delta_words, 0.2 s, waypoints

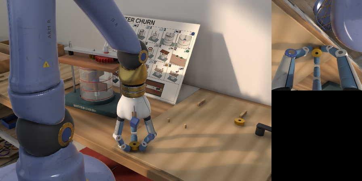R -9 452 691, 0 100 0, -88 0 47, 29, tips 0 -23 147, 19 11 147, -19 11 147. Base. Camera 475, -1 39 92, 100 1 0

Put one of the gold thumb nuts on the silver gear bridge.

R down 1 cw 1 close 18t500504500i496498500m504498500 B500500500
